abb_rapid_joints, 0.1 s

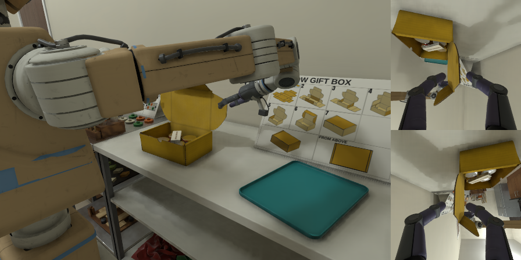R joints 100 28 -105 44 -42 63 -31, 576 -169 983, 9 85 -51, -98 16 9, 40, tips 0 -28 146, 0 28 147. L joints 102 40 -104 68 -31 48 -16, 557 167 986, 18 -84 -52, 96 26 -9, 40, tips 0 29 146, 0 -28 147. Torso joints 419. Base. Camera -102 -608 1178, 71 62 -33, 65 -76 -3
T_ROB_R: MoveAbsJ [100.3,28.1,-105.4,43.7,-42.0,63.4,-31.2], vmax, fine, tool0;
T_ROB_R: g_MoveTo 39.7;
T_ROB_R: Set_thumb [0.0,-28.4,146.3];
T_ROB_R: Set_index [0.0,28.0,146.7];
T_ROB_L: MoveAbsJ [102.0,40.4,-104.5,68.3,-30.8,47.6,-16.0], vmax, fine, tool0;
T_ROB_L: g_MoveTo 40.3;
T_ROB_L: Set_thumb [0.0,28.9,146.1];
T_ROB_L: Set_index [0.0,-28.0,146.9];
Set_torso [419.2];
Set_base [0.0,0.0,0.0];

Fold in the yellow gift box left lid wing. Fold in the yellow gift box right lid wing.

T_ROB_R: MoveAbsJ [100.2,28.4,-104.9,44.5,-42.2,62.8,-31.2], vmax, fine, tool0;
T_ROB_R: g_MoveTo 40.2;
T_ROB_R: Set_thumb [0.0,-28.5,146.6];
T_ROB_R: Set_index [0.0,28.4,146.9];
T_ROB_L: MoveAbsJ [102.0,40.3,-104.6,67.8,-30.8,48.0,-16.3], vmax, fine, tool0;
T_ROB_L: Set_thumb [0.0,29.2,146.1];
T_ROB_L: Set_index [0.0,-27.8,147.0];
